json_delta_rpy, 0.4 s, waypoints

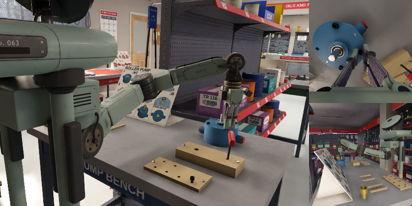R 755 -245 98, 0 0 -100, -67 -74 0, 10. Base. Camera -161 -561 399, 78 58 -24, 61 -79 3

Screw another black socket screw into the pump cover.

{"arm": {"position": {"x": -0.5, "y": -0.7, "z": -2.0}, "rotation": {"roll": 0.0, "pitch": 0.0, "yaw": -1.9}}, "base": {"forward": 0.1, "left": 0.0, "turn_left": 0.0}}
